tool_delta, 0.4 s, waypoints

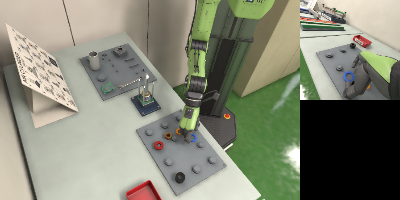R 208 865 526, 23 96 -15, -52 0 -85, 29, tips 16 16 107, 16 77 107, 6 44 74, -10 40 66. Base. Camera 881, 2 77 64, 100 -3 0

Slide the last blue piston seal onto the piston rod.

R494500520500500500499t500500500i500500500m500500500r500500500 B500500500
